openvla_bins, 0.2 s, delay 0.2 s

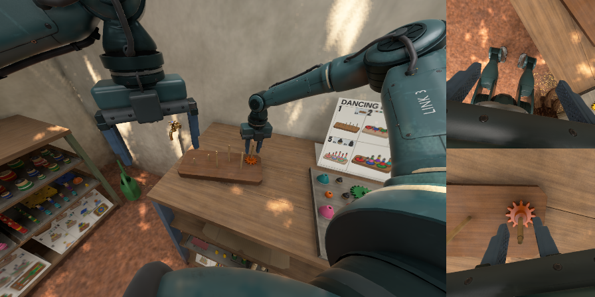R 123 7 624, 0 78 63, 99 -6 9, 36. L -112 1 277, 0 78 62, 92 -24 30, 110. Base. Camera 484, 0 -78 -62

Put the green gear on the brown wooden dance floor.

131 116 117 128 132 131 83 128 128 128 128 128 128 255 128 128 128
